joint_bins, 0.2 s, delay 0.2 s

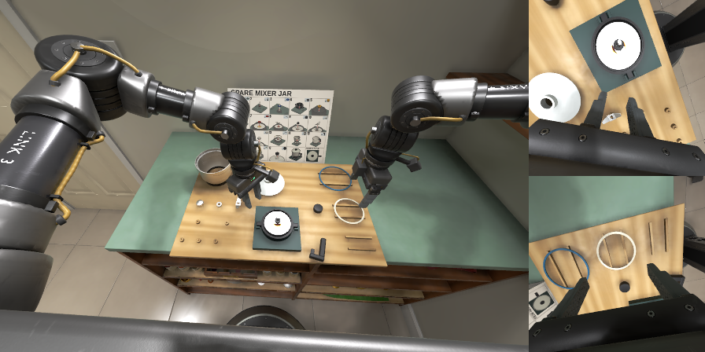R joints 108 36 -116 111 -71 9 72, 496 -267 144, 0 0 -100, -100 -1 0, 96. L joints 102 12 -113 105 -60 12 55, 461 57 113, -10 -13 -99, -78 62 0, 34. Torso joints 808. Base. Camera 128 3 620, 65 4 -76, 5 -100 0

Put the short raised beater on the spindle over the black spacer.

128 128 128 128 128 128 128 223 131 128 116 128 132 119 68 78 128 128 128 128
